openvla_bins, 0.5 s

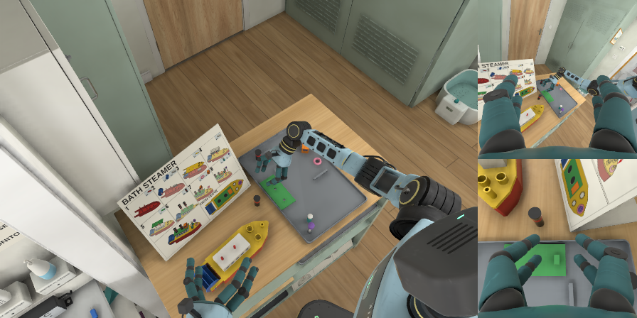R 104 64 1334, -46 73 51, -57 -68 46, 51, tips 19 -33 131, 19 34 131, -19 35 131, -19 -34 131. L -37 227 743, 21 -73 65, 89 -12 -43, 112, tips 19 66 131, 19 -66 131, -19 -66 131, -19 66 131. Base. Camera 1241, -6 -53 -85

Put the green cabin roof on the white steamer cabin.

128 133 135 126 127 129 55 128 137 128 128 117 126 128 116 126 128 139 126 128 128 128 128 128 128 255 128 128 128 128 128 128 128 128 128 128 128 128 128 128 128
